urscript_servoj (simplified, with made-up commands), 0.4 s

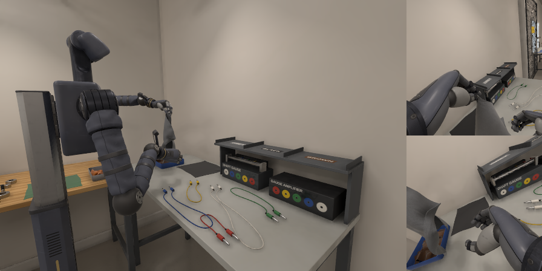R joints 5 20 -46 125 -14 -53 107, 454 34 148, 35 82 -46, 91 -41 -4, 40, tips 15 19 124, 21 74 125, 4 74 125, -13 75 122, -28 77 109. L joints 117 74 -114 118 132 -19 -9, 508 161 393, 13 -65 -75, -75 43 -50, 0, tips 14 -47 124, 24 -50 126, 4 -49 126, -12 -47 122, -28 -49 109. Torso joints 781. Base. Camera -33 -955 432, 58 80 -15, 81 -59 -2
right: servoj([0.0836, 0.3440, -0.8007, 2.1739, -0.2452, -0.9249, 1.8739])
right: rq_move(149)
right: set_thumb([0.015, 0.019, 0.124])
right: set_index([0.021, 0.074, 0.125])
right: set_middle([0.004, 0.074, 0.125])
right: set_ring([-0.013, 0.075, 0.122])
right: set_little([-0.028, 0.077, 0.109])
left: servoj([2.0464, 1.2847, -1.9854, 2.0607, 2.3038, -0.3399, -0.1611])
left: rq_move(255)
left: set_thumb([0.014, -0.047, 0.124])
left: set_index([0.024, -0.050, 0.126])
left: set_middle([0.004, -0.049, 0.126])
left: set_ring([-0.012, -0.047, 0.122])
left: set_little([-0.028, -0.049, 0.109])
set_torso([0.781])
set_base([0.000, 0.000, 0.0000])

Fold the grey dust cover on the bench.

right: servoj([0.1269, 0.3675, -0.7174, 2.2271, 0.0103, -1.0163, 1.9160])
right: set_thumb([0.015, 0.019, 0.125])
right: set_little([-0.028, 0.076, 0.109])
left: set_thumb([0.017, -0.065, 0.117])
left: set_index([0.020, -0.038, 0.121])
left: set_middle([0.005, -0.044, 0.123])
left: set_little([-0.028, -0.048, 0.109])
